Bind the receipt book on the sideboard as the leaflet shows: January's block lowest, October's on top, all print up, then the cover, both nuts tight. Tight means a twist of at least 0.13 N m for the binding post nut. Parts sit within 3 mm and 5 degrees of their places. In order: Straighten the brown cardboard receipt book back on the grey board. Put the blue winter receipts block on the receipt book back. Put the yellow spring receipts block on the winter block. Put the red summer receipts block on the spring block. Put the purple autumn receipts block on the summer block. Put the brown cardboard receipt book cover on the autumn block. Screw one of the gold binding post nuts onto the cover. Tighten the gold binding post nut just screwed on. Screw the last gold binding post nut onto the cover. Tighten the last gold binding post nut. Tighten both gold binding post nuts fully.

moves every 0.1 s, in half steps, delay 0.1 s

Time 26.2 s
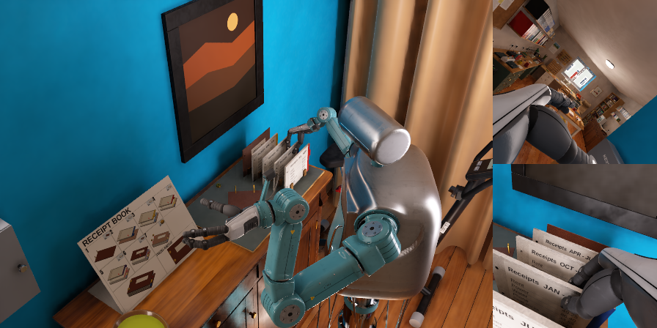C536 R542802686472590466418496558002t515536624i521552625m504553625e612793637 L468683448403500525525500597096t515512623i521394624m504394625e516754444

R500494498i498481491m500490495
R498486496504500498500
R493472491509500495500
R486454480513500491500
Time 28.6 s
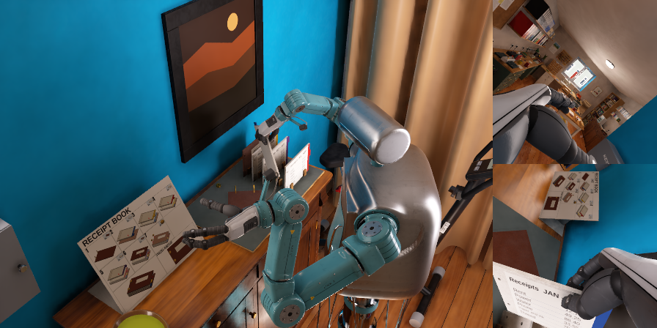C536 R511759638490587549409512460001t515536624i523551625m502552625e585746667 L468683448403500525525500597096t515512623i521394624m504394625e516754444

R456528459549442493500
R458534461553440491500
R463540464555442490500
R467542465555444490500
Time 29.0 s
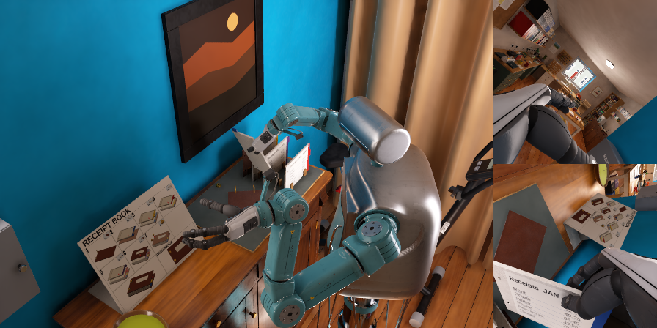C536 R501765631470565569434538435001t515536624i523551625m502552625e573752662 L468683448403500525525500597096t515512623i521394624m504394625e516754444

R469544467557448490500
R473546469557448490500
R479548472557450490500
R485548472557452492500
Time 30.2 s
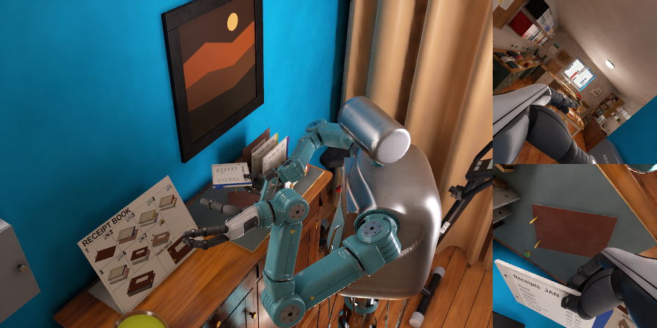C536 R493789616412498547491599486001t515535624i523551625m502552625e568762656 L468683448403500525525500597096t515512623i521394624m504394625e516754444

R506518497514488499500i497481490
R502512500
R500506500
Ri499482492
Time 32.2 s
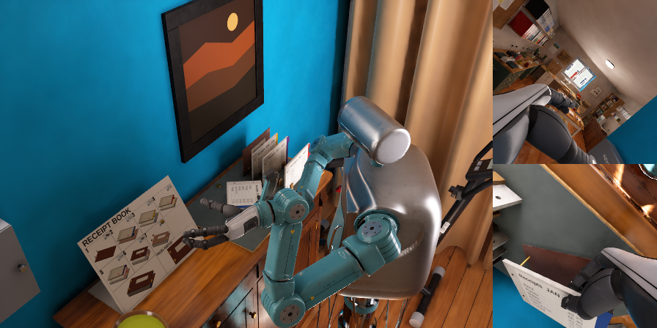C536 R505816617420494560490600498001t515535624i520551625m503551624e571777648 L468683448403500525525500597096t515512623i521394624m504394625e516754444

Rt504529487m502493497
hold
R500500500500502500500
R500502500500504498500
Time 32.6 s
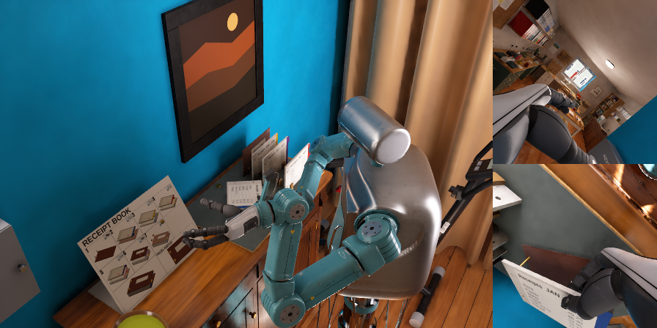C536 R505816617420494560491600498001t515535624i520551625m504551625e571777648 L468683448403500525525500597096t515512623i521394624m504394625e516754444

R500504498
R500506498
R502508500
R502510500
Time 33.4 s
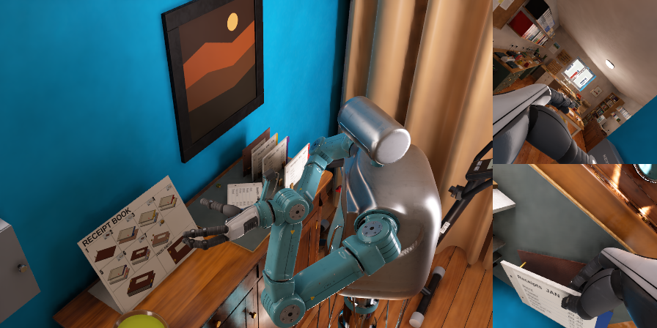C536 R506820617421498561494600496001t515535624i520551625m504551625e571778648 L468683448403500525525500597096t515512623i521394624m504394625e516754444

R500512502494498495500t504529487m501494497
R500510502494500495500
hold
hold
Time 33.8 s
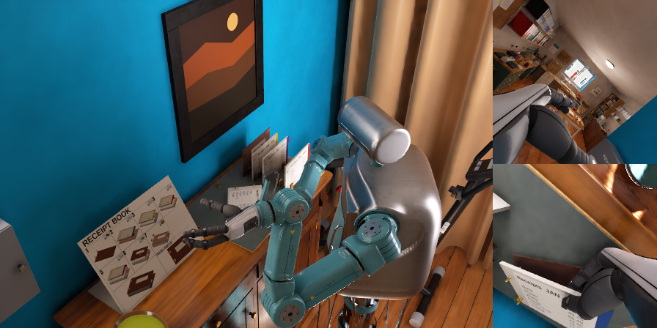C536 R506822617421502561497600492001t514535624i520551625m505552625e572777648 L468683448403500525525500597096t515512623i521394624m504394625e516754444

hold
R500500500496498496500t502518493i500489495m500496498
R498500500493498489500t500503499i500498499m500499500
R496498498488498483500t500499500i500501500m500501500
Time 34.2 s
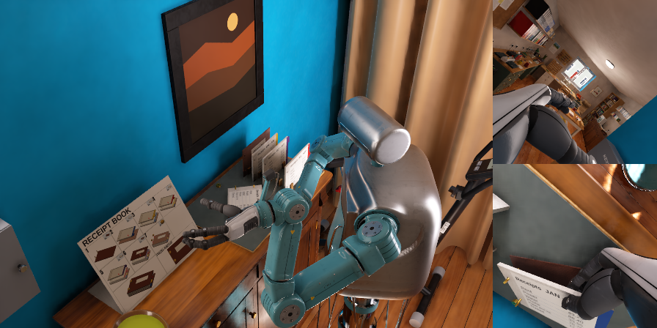C536 R505822617420507560501599489002t514535624i520551625m505553625e572776649 L468683448403500525525500597096t515512623i521394624m504394625e516754444

R497498494482498478500t500499500i499502500m500501500
R495498485481498474500t501499500i499502500m500502500
R494500481481498474500t500498500i500502500m500502500
R491500475482498478500t501493500i500513501m500509500
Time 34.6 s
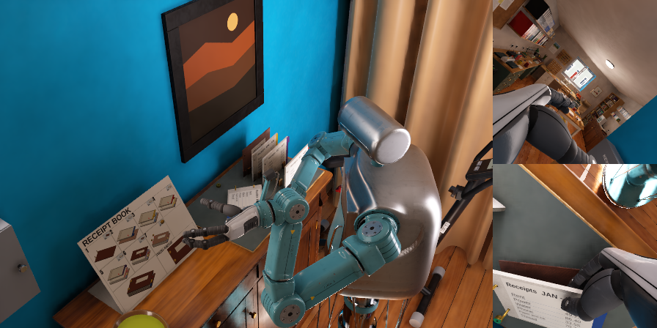C536 R505823615423529556518595476007t514533624i519554626m505556626e569773651 L468683448403500525525500597096t515512623i521394624m504394625e516754444

R493500471488498483500t501489500i501517499m500516499
R502498462493498489500t501491500i501516499m500516498
R513500451495498493500t500496500i501507499m499513498
R525502428
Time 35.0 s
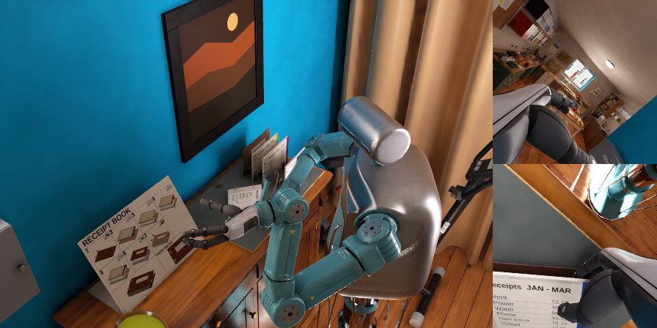C536 R505823607425540553527591470032t515523624i521571625m505570624e565775647 L468683448403500525525500597096t515512623i521394624m504394625e516754444

R533502411496500496500
R529498416493500489500i500499500
R521492436487500485500m500500501
R514484463483506486500m500497501
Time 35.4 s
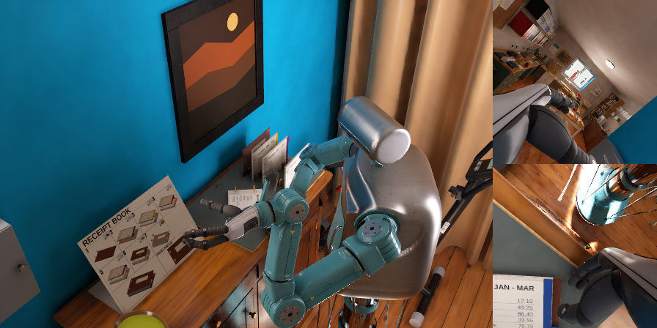C536 R510822590428548550534588465035t515524624i521570625m504576624e560781637 L468683448403500525525500597096t515512623i521394624m504394625e516754444

R512478485477514488500m500495501
R510472505475522489500m500495500
R508466521471530493500m500497500
R506462535468536495500
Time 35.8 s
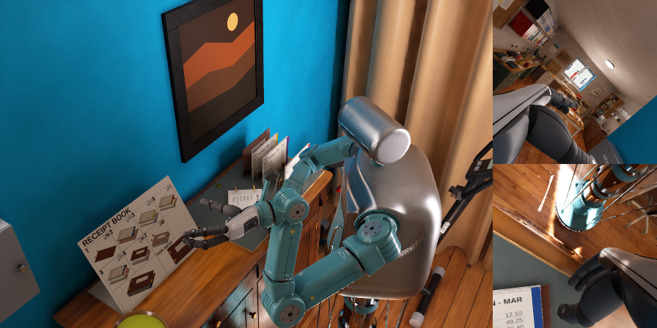C536 R513817590439562550533577445032t515524624i521570625m504571625e561780640 L468683448403500525525500597096t515512623i521394624m504394625e516754444

R505458549468542497500
R504456561466548497500
R505454571464552498500
R504452581462554500500
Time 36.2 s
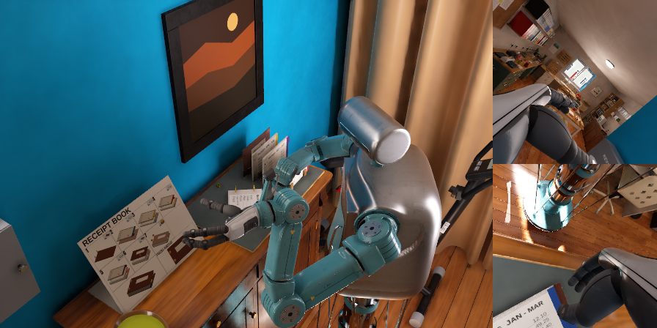C536 R515808602458576550511559420032t515524624i521570625m504570625e571773651 L468683448403500525525500597096t515512623i521394624m504394625e516754444

R503452589462558502500
R504452595462562502500
R504452599462562500500
R504456597466560501500
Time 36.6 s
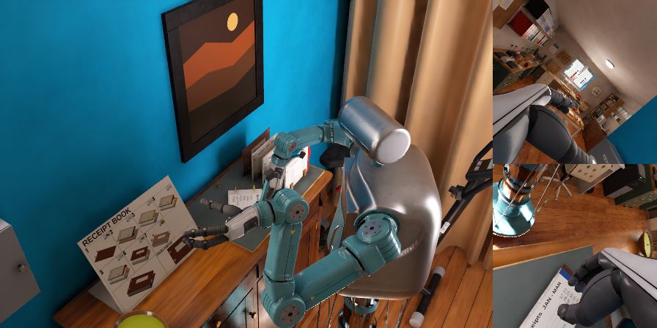C536 R517799622478589540472533410032t515524624i521570625m504570625e589758664 L468683448403500525525500597096t515512623i521394624m504394625e516754444

R505460593468558503500
R504466581472550503500
R501470568476542504500e538328506
R500476562478538502500e523364492
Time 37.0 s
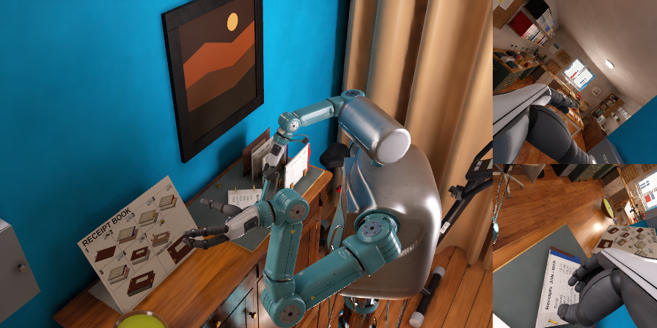C536 R518791638489596526440514421032t515524624i521570625m504570625e602727669 L468683448403500525525500597096t515512623i521394624m504394625e516754444

R501476566478538502500
R506476583474548503500
R510472604468560503500
R512474614466566503500
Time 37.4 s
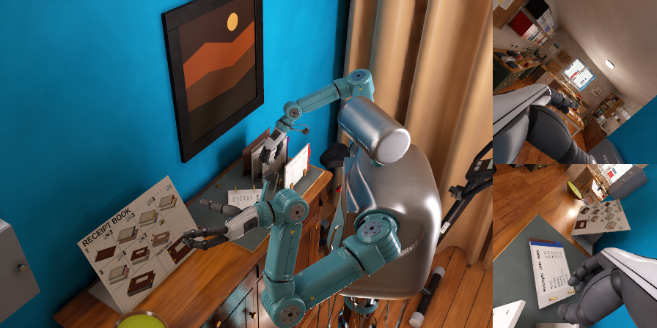C536 R519786655494599509416500446032t515524624i521570625m504570625e608713666 L468683448403500525525500597096t515512623i521394624m504394625e517754444

R513478612464566502500
R511484608466566503500
R511490606468564503500
R512496600470560501500
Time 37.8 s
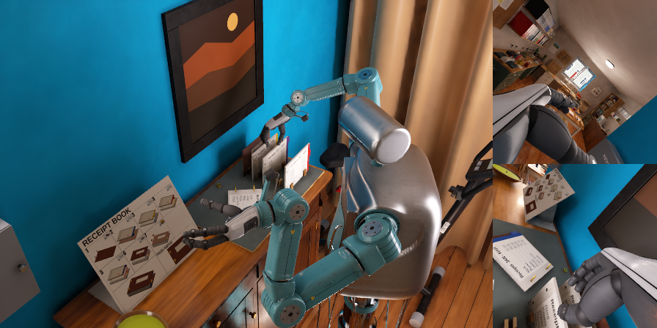C536 R522782678491599487401490493032t515524624i521570625m504570625e613713666 L468683448403500525525500597096t515512623i521394624m504394625e517754444

R510500596470556501500e502522504
R509504587474554501500e501530506
R508508579476550502500
R509512569480544502500
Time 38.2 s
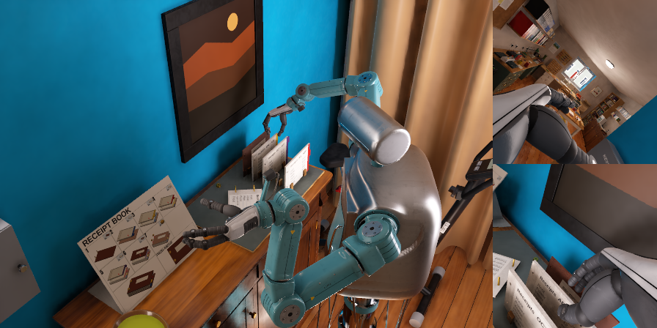C536 R523782696481594472406492534032t515524624i521570625m504570625e613718667 L468683448403500525525500597096t515512623i521394624m504394625e516754444

R508516559482538500500
R505518547486530501500
R501520532490522501500
R498520516494514499500
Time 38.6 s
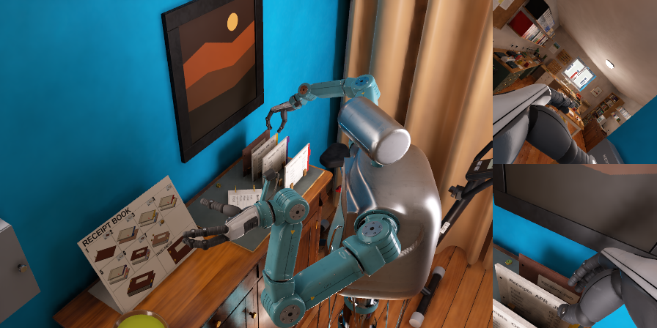C536 R524786706473590466417496555032t515524624i521570625m504570625e611721668 L468683448403500525525500597096t515512623i521394624m504394625e516754444

R496518500
R496512496
hold
hold
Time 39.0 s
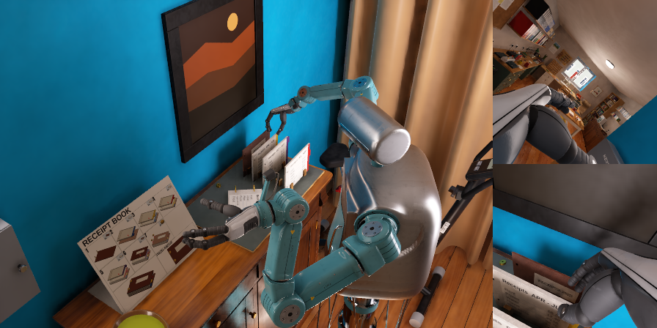C536 R524789706473590466418497558032t515524624i521570625m504570625e610723668 L468683448403500525525500597096t515512623i521394624m504394625e516754444

hold
R495518493t500504500i500496500m500496500
R489538485500500502500
R484550480t500504500i500496500m500496500
R484550480t500504500i500496500m500496500
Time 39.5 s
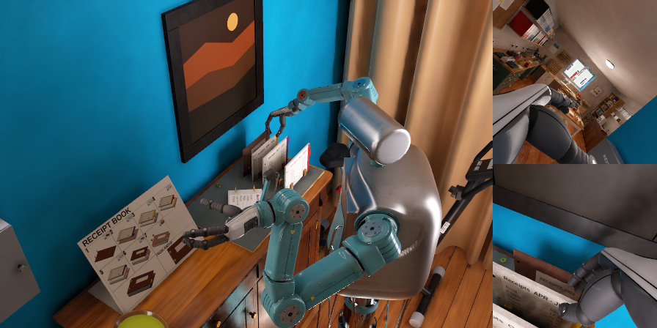C536 R522794704472590466418497558025t515527624i521567625m504567625e608725669 L468683448403500525525500597096t515512623i521394624m504394625e516754444

R487542485t500504500i500496500m500496500
R491532489t500504500i500496500m500496500
R495516493t500504500i500496500m500496500
Rt500504500i500496500m500496500
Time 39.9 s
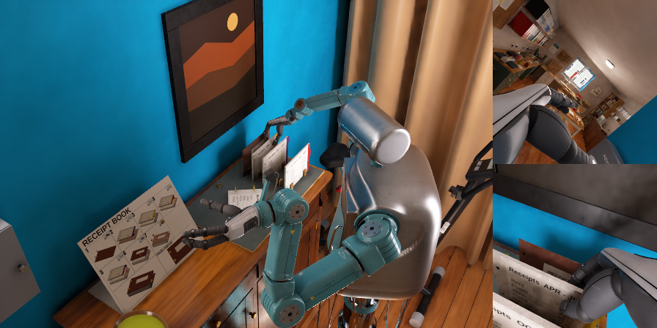C536 R520802701472590466418497558016t515531624i521562625m504562625e607729669 L468683448403500525525500597096t515512623i521394624m504394625e516754444

R500500500t500504500i500496500m500496500
Rt500504500i500496500m500496500
Rt500504500i500496500m500496500
Rt500504500i500495500m500496500
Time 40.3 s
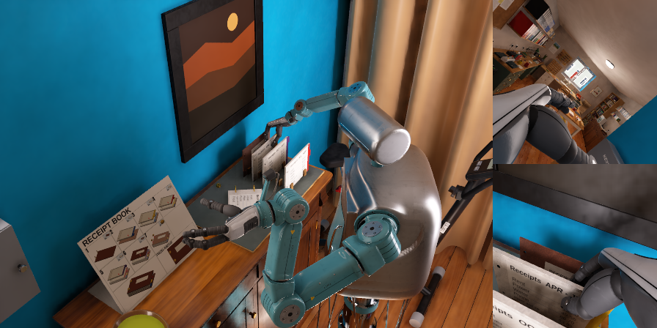C536 R520802701472590466418497558007t515536624i521558625m504558625e607729669 L468683448403500525525500597096t515512623i521394624m504394625e516754444

Rt500504500i500495500m500495500
Rt500503499i500498499m500499500
Rt501515495i500492497m500497498
Rt503525489i499486493m501494496
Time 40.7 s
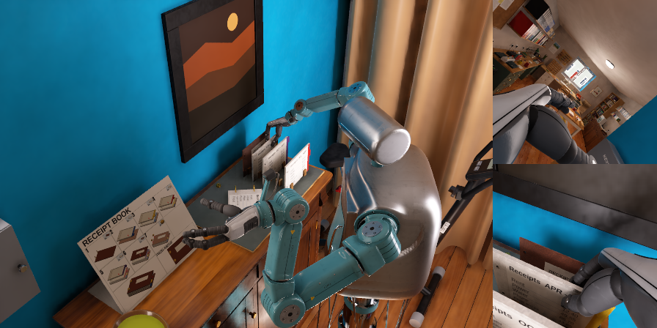C536 R520802701472590466418497558003t515537625i521555625m504556625e607729669 L468683448403500525525500597096t515512623i521394624m504394625e516754444

Rt503528487i499483492m501491495
Ri498482491m501490495
Ri498482492
hold
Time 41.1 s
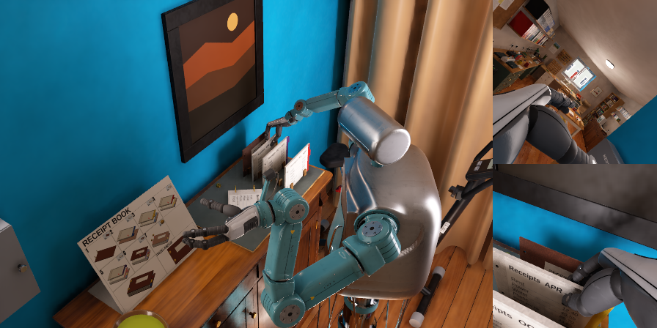C536 R520802701472590466418497558001t517537624i529553625m505554624e607729669 L468683448403500525525500597096t515512623i521394624m504394625e516754444

Rt502528487m500492496
hold
R498490496502498498500e506500501
R495482493504498496500
R489464485511500495500i491483491
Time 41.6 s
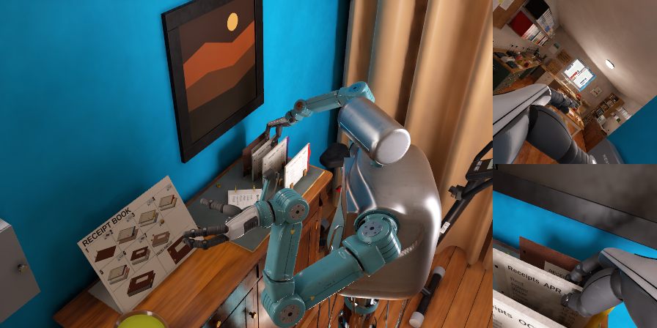C536 R519801701473590467418497557001t517537624i528553625m504554624e607728669 L468683448403500525525500597096t515512623i521394624m504394625e516754444

R484448476515500491500
R476434463519498488500t503529487i492482491
R467432450522498484500
R464434438526496483500
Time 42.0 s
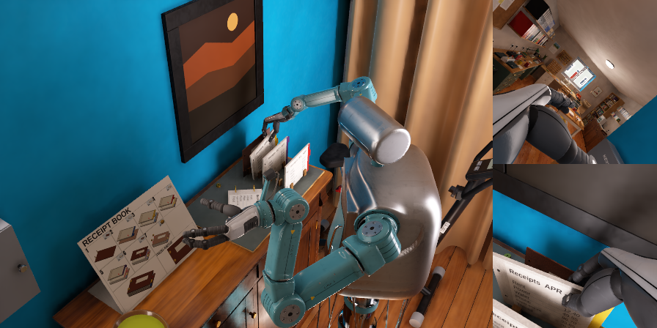C536 R516790695481596477417497556001t515538624i523554625m504555625e608719668 L468683448403500525525500597096t515512623i521394624m504394625e516754444

R465438428530494483500
R468442422534488485500e488508503
R468450416536484486500e477546510
R471460415538478486500
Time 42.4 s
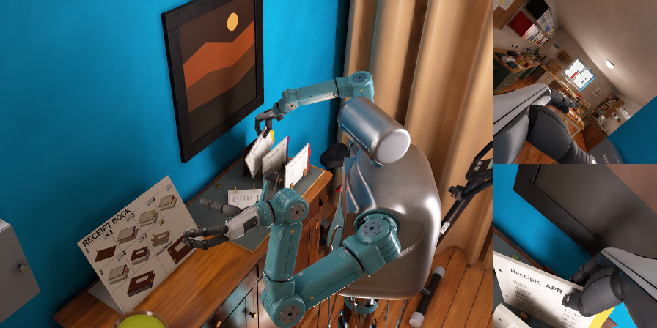C536 R509778680494600499414495550001t515539624i522554625m504555625e605721668 L468683448403500525525500597096t515512623i521394624m504394625e516754444

R474470419540476486500e443644506
R478476421542472486500t506527487i497482491e424650492
R478480417544466484500e413610481
R479486413548460481500
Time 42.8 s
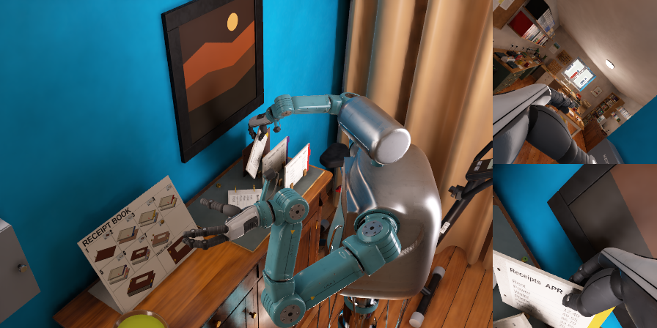C536 R504772664501596528405492531001t516538624i526553625m504555625e591747668 L468683448403500525525500597096t515512623i521394624m504394625e516754444

R480492416550458481500i493482490m500490495
R484502422550456479500
R487510428550454479500
R487516434553452477500t507528487i498483492m501490495
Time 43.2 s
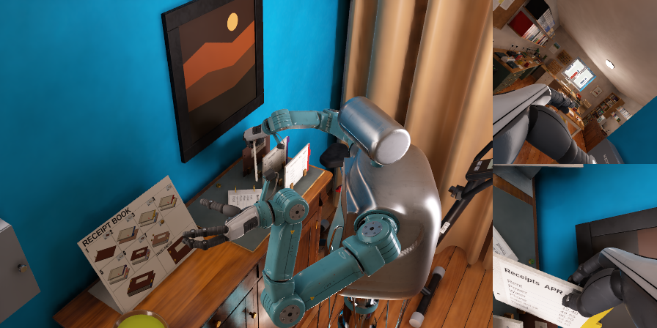C536 R500770648499579561400500498001t515538624i520554625m503555625e576755663 L468683448403500525525500597096t515512623i521394624m504394625e516754444

R488522438553450475500i501483493
R488526440553450473500
R490528445553450473500t502529487i492480490
R491532451553450473500
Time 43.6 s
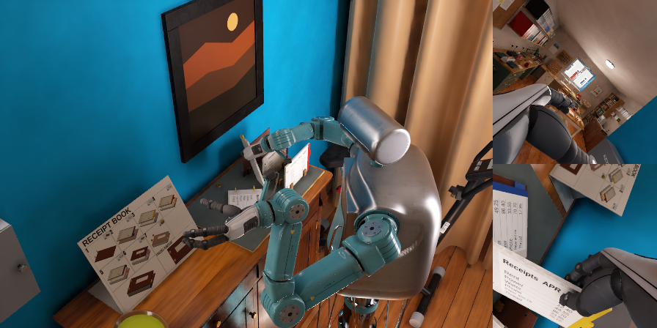C536 R497774636484551584409525468001t520537624i529552625m504555625e568759658 L468683448403500525525500597096t515512623i521394624m504394625e516754444

R493534455553450471500
R496536459553450471500i498482491m501493496
R498536462553450473500t503529486i500483492m501495497
R501536466551452473500
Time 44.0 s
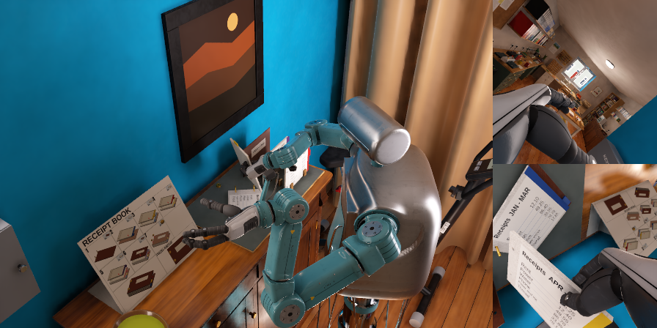C536 R495780627459522589432558454000t519538624i518554625m504552623e565761655 L468683448403500525525500597096t515512623i521394624m504394625e516754444

R503534470549454473500
R504532476547456475500t499526487m500496498
R506532481547456477500
R508530483545460476500
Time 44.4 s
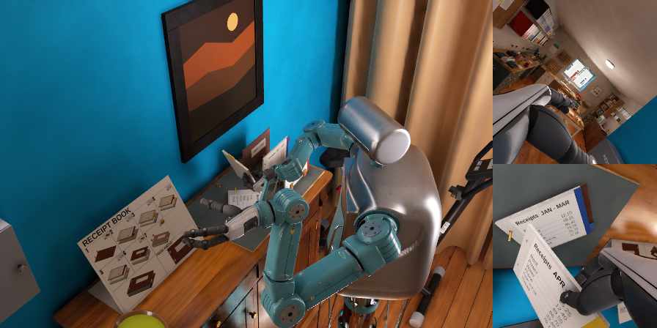C536 R494787621433502575460583462000t520540624i518556625m504551623e565761656 L468683448403500525525500597096t515512623i521394624m504394625e516754444

R510528485540464478500t497525488i502480491
R511526489534466481500e507488509
R513524493530470483500e509486511
R512520497526476485500
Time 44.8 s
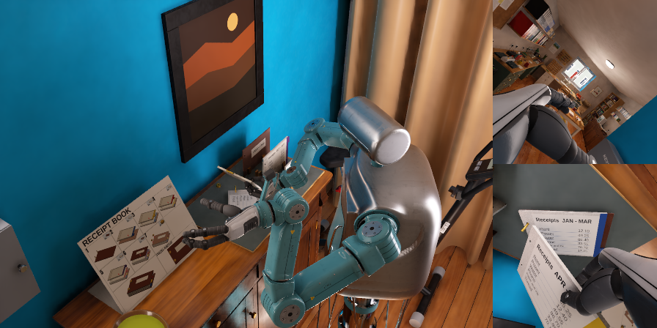C536 R496793617416496554482596480000t520540623i516556625m504551623e567760657 L468683448403500525525500597096t515512623i521394624m504394625e516754444

R512516499521480488500t496525488m501497499
R510514501515488493500
R504512500506494497500
R500510500t495525488i504479491m500497499
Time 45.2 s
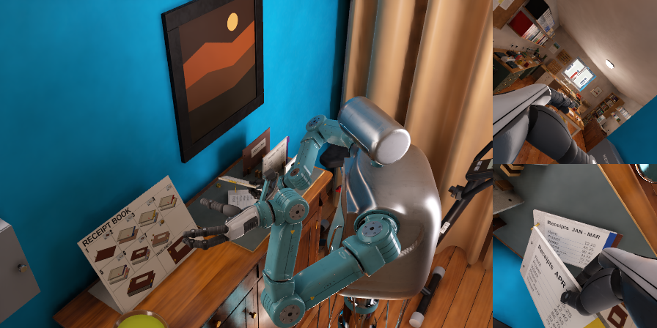C536 R498796616410496542491599491000t519540623i516556625m505551624e568759658 L468683448403500525525500597096t515512623i521394624m504394625e516754444

hold
hold
Rt494525488i504478490
hold
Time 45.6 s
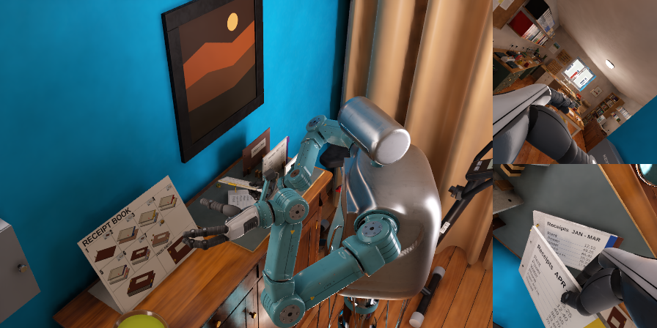C536 R498797616409496542492599491000t519540624i516556625m504552624e569759658 L468683448403500525525500597096t515512623i521394624m504394625e516754444

R504506500506498499500
R510516501519492494500
R514524503525488491500t493525488
R516526504525488491500
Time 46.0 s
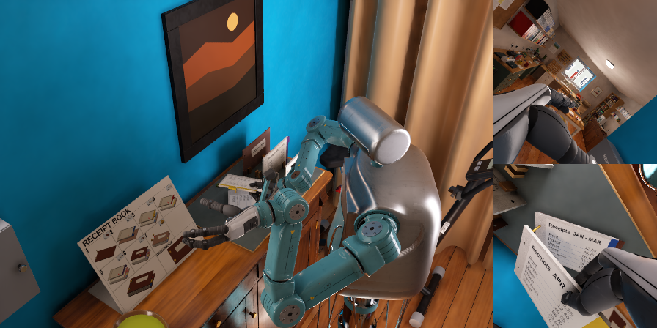C536 R499799616408496538495600499000t518540624i517556625m504552624e569760658 L468683448403500525525500597096t515512623i521394624m504394625e516754444

R514526503523488490500
R512526501521490490500
R512524501519490492500
R512522501519492492500
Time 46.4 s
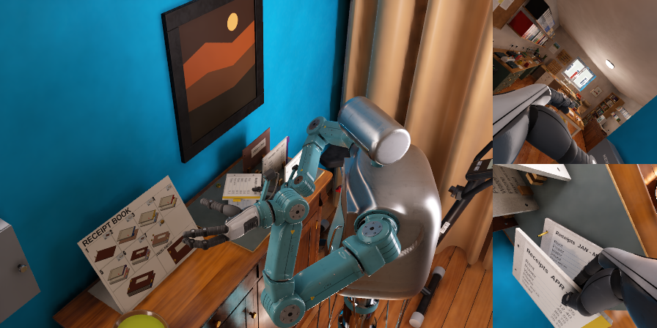C536 R501805617405497530502599515000t516539624i517556625m504553624e569761658 L468683448403500525525500597096t515512623i521394624m504394625e516754444

R510520503517492494500
R508520503515492495500
R506516503513494495500t494526487i502479490
R506514501511496495500
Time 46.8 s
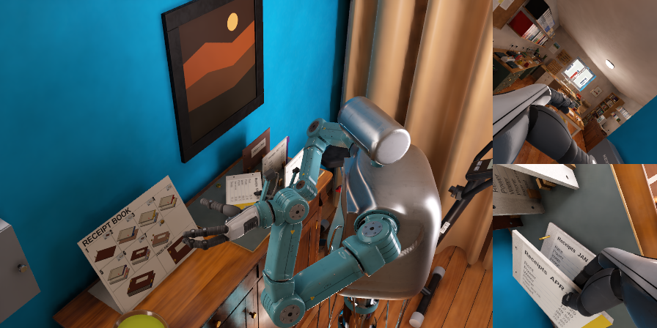C536 R503809617403498524505596526000t516539624i517556625m504553624e569762657 L468683448403500525525500597096t515512623i521394624m504394625e516754444

R506512501508496497500
R504510500506496499500i499482492m500493497
R502508500506498499500i498485493m500491496
R502506500
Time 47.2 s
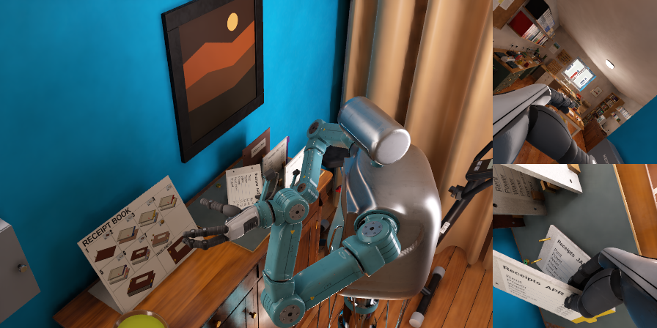C536 R504812617402500521507594532001t509539623i519553624m504557626e569763657 L468683448403500525525500597096t515512623i521394624m504394625e516754444

R502504500t504526489i501484492m501489495
hold
Rt506526489i499487494m501488494
R500500500
